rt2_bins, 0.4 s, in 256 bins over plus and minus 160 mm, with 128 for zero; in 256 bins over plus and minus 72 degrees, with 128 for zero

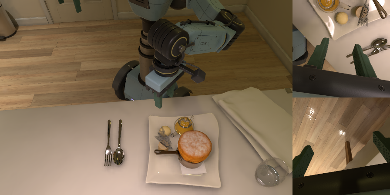R 400 -105 284, 0 0 -100, 0 100 0, 110. L 499 465 208, -2 -1 -100, 100 -1 -2, 45. Camera 825 687 684, -47 -43 -77, -65 76 -2

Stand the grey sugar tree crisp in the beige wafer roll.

1 128 128 128 128 128 128 0 128 128 128 128 128 128 151
